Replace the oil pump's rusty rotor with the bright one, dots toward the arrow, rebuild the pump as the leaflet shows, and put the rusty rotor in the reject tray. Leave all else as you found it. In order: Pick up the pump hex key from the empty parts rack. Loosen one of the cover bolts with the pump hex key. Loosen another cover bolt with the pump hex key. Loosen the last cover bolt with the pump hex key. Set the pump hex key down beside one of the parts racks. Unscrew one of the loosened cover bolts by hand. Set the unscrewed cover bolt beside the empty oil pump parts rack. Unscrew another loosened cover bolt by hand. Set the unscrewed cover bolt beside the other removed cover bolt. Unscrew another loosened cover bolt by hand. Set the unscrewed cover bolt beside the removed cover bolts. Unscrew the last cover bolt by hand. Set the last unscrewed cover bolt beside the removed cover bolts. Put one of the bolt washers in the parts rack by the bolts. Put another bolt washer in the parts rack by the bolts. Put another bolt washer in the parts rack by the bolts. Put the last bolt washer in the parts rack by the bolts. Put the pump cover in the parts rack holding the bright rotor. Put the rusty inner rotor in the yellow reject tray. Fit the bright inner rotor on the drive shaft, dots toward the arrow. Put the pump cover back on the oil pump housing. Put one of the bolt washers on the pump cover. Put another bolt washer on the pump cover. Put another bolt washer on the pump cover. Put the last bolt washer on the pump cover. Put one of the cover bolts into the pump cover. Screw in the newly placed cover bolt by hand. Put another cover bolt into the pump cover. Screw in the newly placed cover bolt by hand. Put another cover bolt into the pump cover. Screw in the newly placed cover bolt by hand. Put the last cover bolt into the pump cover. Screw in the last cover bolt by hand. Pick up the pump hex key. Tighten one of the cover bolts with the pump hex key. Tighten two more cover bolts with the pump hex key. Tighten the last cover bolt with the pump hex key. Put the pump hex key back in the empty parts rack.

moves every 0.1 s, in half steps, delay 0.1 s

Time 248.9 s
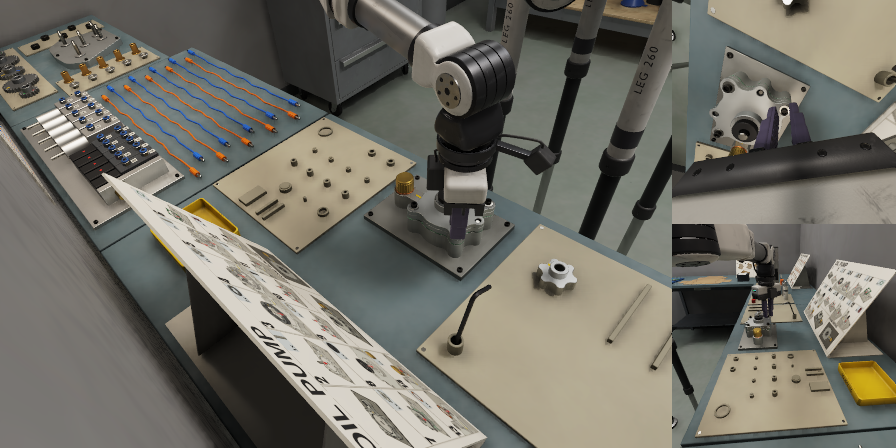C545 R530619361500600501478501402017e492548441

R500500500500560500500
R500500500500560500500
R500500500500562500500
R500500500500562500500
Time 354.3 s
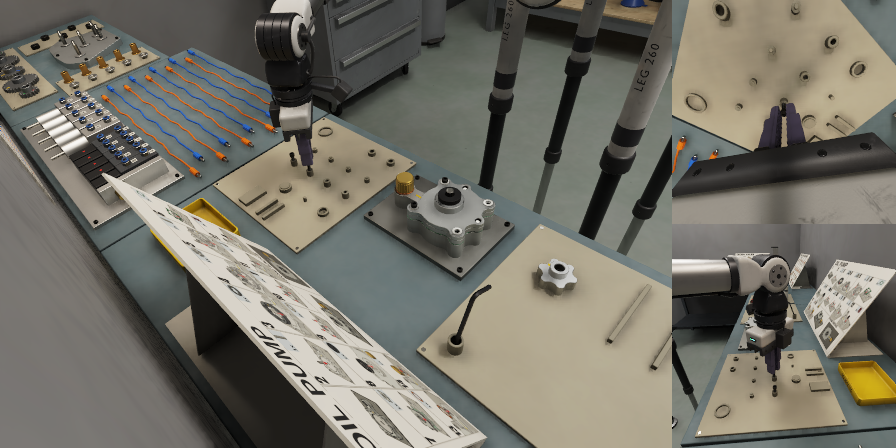C545 R472624417500600500503500400009e505560501

hold
R498500502
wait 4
R502500500
hold
hold
R500502500
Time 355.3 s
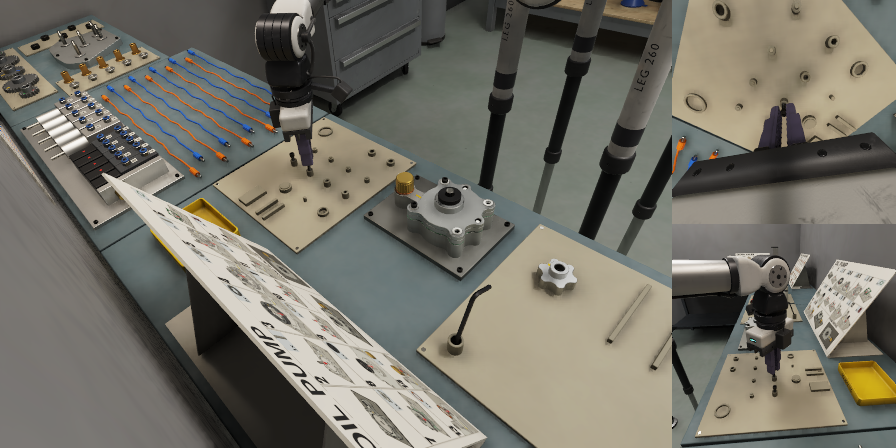C545 R472624417500600500503500400009e505560501

hold
R500502500
R502502500
R502504500
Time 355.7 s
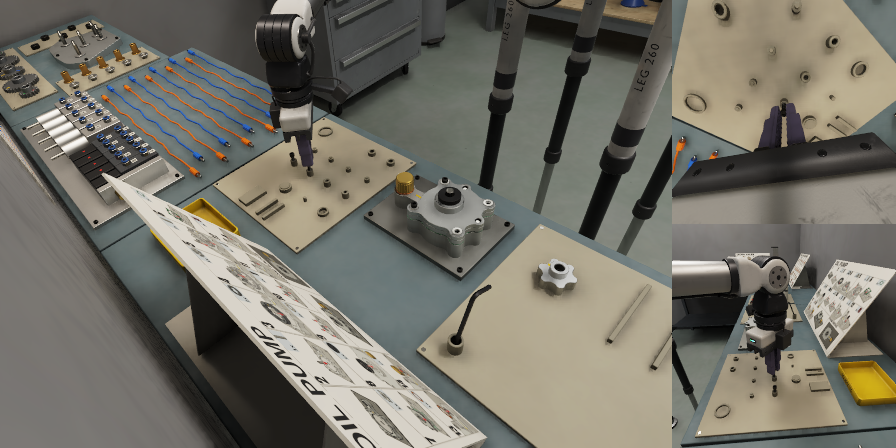C545 R472624417500600500503500400009e505560501

hold
R500502500
R500502500
R500504500
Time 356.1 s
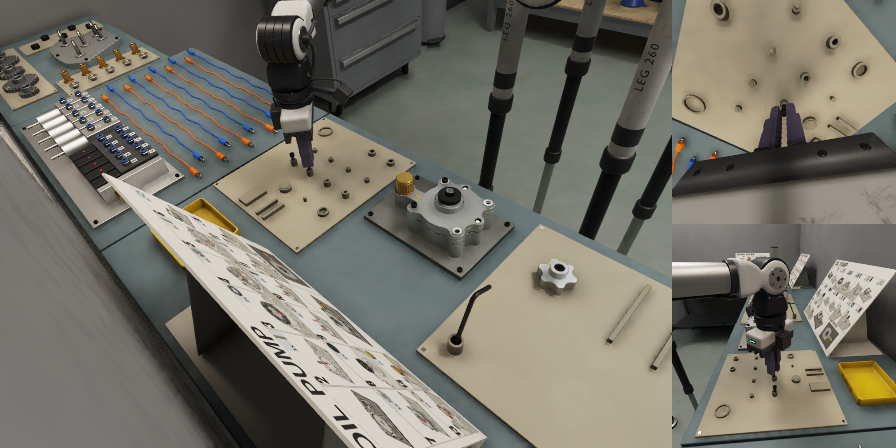C545 R472625417500600500503500400009e505560501

R500504500
hold
R500502500
R500504500
